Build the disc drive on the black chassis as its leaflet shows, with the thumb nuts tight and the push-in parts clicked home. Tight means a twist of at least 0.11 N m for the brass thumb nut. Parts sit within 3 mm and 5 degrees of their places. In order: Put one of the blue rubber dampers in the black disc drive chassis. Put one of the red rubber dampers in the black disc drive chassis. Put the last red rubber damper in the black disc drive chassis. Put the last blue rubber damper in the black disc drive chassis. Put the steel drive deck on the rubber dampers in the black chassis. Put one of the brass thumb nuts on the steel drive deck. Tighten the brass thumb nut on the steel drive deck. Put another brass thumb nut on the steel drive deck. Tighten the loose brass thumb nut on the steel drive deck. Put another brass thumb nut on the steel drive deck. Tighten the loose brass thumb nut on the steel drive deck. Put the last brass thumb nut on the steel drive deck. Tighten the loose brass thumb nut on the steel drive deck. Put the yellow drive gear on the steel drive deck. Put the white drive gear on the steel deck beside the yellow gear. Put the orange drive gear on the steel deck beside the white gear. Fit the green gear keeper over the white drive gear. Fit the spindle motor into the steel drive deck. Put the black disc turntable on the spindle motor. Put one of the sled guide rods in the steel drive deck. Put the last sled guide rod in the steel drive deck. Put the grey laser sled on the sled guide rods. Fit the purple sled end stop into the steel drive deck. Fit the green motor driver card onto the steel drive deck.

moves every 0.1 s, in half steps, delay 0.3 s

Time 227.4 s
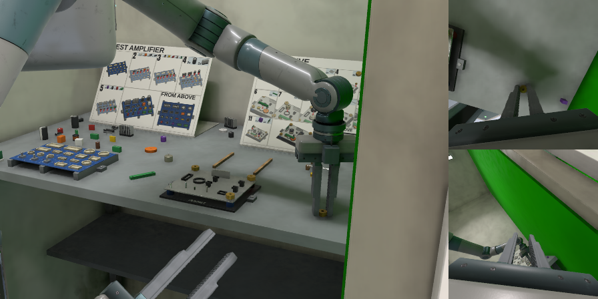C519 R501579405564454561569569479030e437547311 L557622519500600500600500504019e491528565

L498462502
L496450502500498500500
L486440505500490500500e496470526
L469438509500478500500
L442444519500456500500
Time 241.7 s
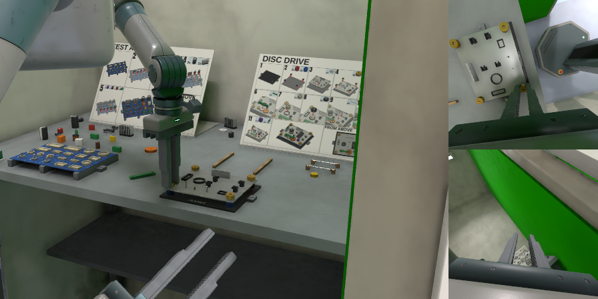C519 R501579405564454561569569479030e437547311 L471616545500600499445500416018e427503602

L498498498500380500500
L496498498500358500500
L496498498500344500500
L498498498500338500500e484514497
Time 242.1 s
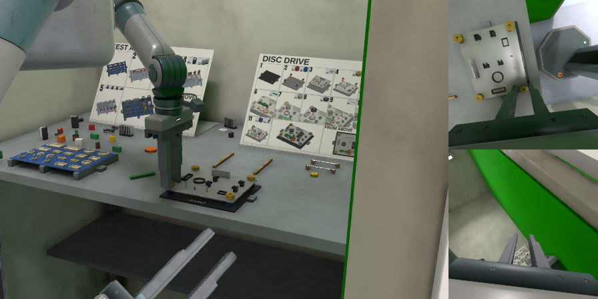C519 R501579405564454561569569479030e437547311 L471616545500600499465500406029e426504601

L500498498500336500500
L500500498500336500500
L500498498500336500500
L498500498498336500500
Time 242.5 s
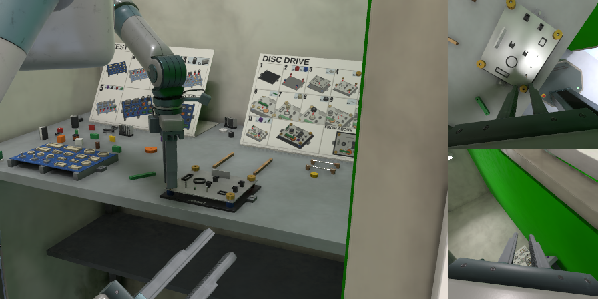C519 R501579405564454561569569479030e437547311 L471616545501600500535500406029e423506601

L498498498498334500500
L498498500500334500500
L498498500500334500500
L498500498500336500500e486512495
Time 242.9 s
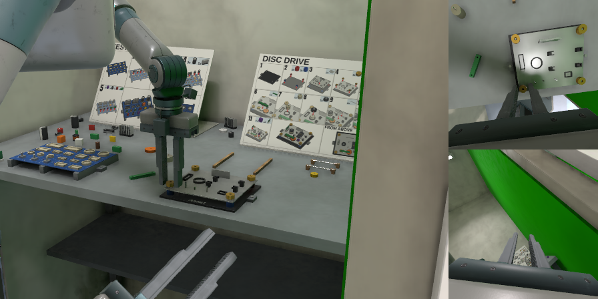C519 R501579405564454561569569479030e437547311 L471616545501600500598499480029e420509600

L500500498500336500500
L500500498498336500500
L500498498498336500500
L498498500498336500500
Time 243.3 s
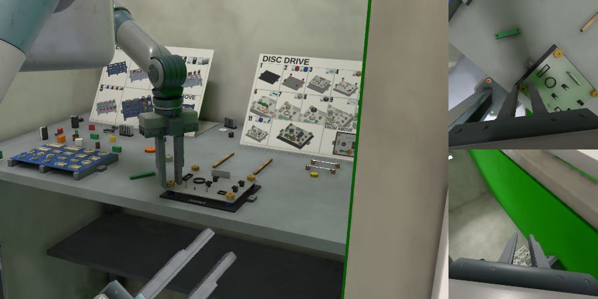C519 R501579405564454561569569479030e437547311 L471616545501600500577500564029e417511599

L498498500500336500500
L498498498500336502500
L500498498500336500500e485516493
L500498498500334500500
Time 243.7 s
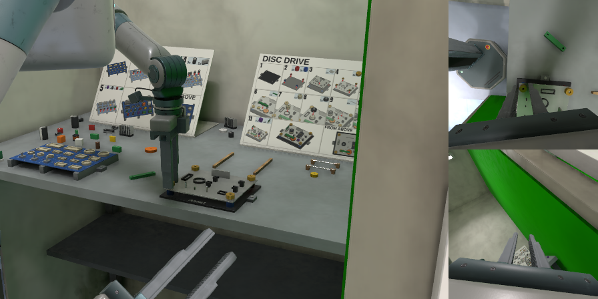C519 R501579405564454561569569479030e437547311 L471616545501600500499500600029e414513597

L500498500500334500500
L498500500498336500500
L498500500498348500500
L498500498500372500471
